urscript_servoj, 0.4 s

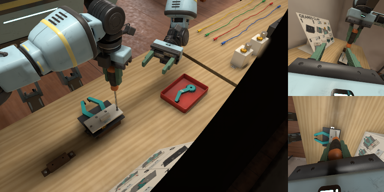R joints 116 -7 -82 91 -90 98 -19, 375 121 209, 0 0 -100, 89 46 0, 29. L joints -12 114 -13 122 -128 -57 15, 394 271 200, 42 -91 0, -91 -42 0, 66. Torso joints 418. Base. Camera 838 -115 688, -53 42 -74, 60 80 2
servoj([2.0235, -0.1148, -1.4381, 1.5970, -1.5644, 1.7053, -0.3359]) # right
rq_move(188) # right
servoj([-0.2087, 1.9815, -0.2283, 2.1254, -2.2397, -0.9933, 0.2571]) # left
rq_move(102) # left
set_torso([0.418])
set_base([0.000, 0.000, 0.0000])

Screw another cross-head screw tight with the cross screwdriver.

servoj([2.0165, -0.1140, -1.4456, 1.5990, -1.5713, 1.6989, -0.3333]) # right
rq_move(255) # right
